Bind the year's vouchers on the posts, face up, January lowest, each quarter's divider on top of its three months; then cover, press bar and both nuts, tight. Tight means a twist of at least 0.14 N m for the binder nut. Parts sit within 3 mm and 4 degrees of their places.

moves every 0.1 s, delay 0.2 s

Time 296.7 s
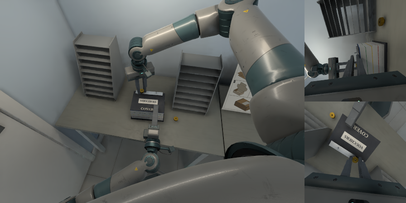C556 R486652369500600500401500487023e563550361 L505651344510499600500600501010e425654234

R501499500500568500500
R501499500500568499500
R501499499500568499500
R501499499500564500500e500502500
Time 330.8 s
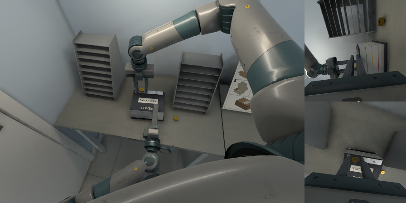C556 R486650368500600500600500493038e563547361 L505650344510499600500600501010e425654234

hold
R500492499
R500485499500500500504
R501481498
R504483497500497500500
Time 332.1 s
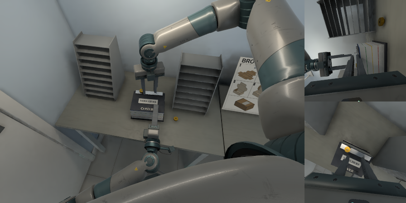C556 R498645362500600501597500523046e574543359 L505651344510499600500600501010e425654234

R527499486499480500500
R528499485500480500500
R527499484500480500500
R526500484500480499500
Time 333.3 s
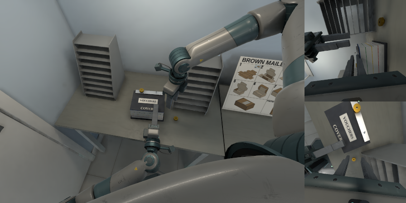C556 R525648345499600500557500582046e600542351 L504650344510499600500600501010e425654234

R514522487499486500500e514525494 Le499498500
R509527491500489500500
R505530495500492500500
R503534496500493500500
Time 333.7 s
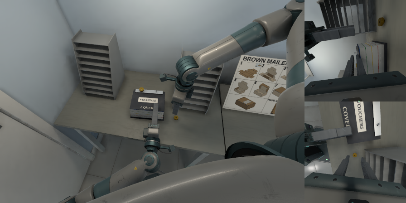C556 R531653340500600500539500592046e605546349 L504649344510499600500600501010e425655235

R502533498500493500500
R503531498500494500500
R502521499500496500500
R501510499
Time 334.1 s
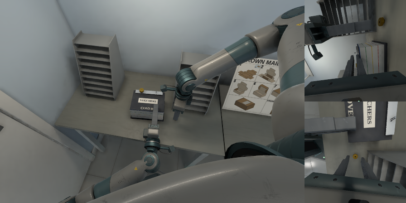C556 R532668339500600500529500596046e604556349 L505650344510499600500600501010e425654235

R500502499501499500500
hold
hold
hold
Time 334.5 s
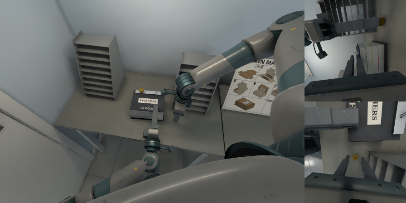C556 R533670339500600500527500596046e604558349 L504650344510499600500600501010e425654234

hold
R499504500
R499510500
R500514499
R500514499
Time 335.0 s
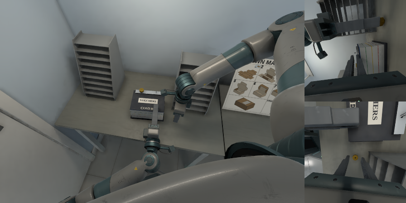C556 R533672339500600500527500596046e603559349 L504650344510499600500600501010e425654235

R500511499
R500507499
R500504499
hold
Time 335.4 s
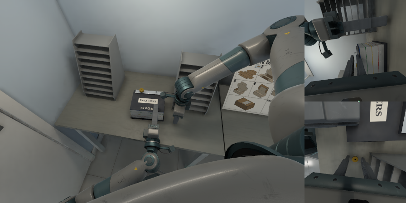C556 R533676339500600500527500596046e603562349 L505650344510499600500600501010e425654234

hold
hold
R499499499500500500486
hold
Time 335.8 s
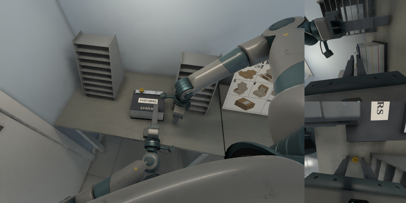C556 R533677339500600500527500596046e602562349 L505650344510499600500600501010e425654235

hold
R500499499
R500499499500500500468
hold
hold
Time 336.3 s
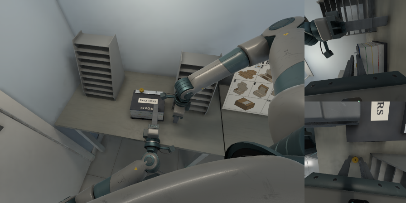C556 R533677339500600500527500596032e602562349 L505650344510499600500600501010e425654235

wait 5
R499493499
R499486500
R498475502
R497467504
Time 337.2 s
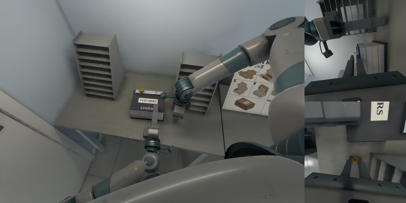C556 R533676339500600500527500596022e603562349 L505650344510499600500600501010e425654234

R494459507e502471501
R494455509
R492455511
R491458511
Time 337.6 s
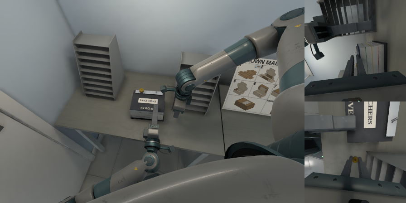C556 R532665341500600500527500596022e604556349 L504651344510499600500600501010e425655234

R488466515
R484474518
R480484523
R477490526e477491510
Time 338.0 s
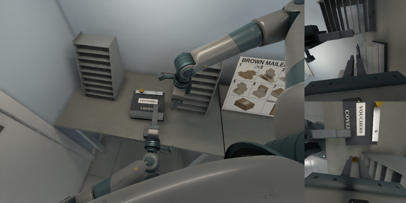C556 R528650347500600500527500596022e603545349 L504651344510499600500600501010e425654235

R475494528
R475495529
R475495529
R476496527
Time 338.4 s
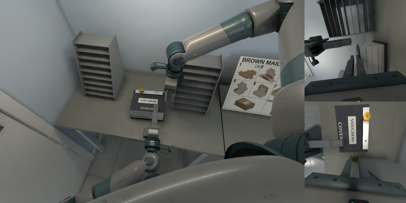C556 R521647355500600500527500596022e598542352 L505650344510499600500600501010e425654234

R483497518
R491498508
hold
hold
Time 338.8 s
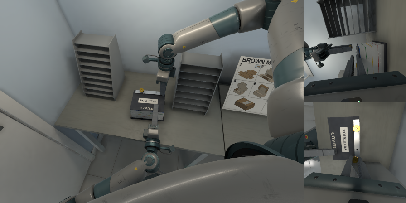C556 R514646364500600499527500596022e590542355 L505650344510499600500600501010e425654234

hold
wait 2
R495499501
R490499502
R486499503
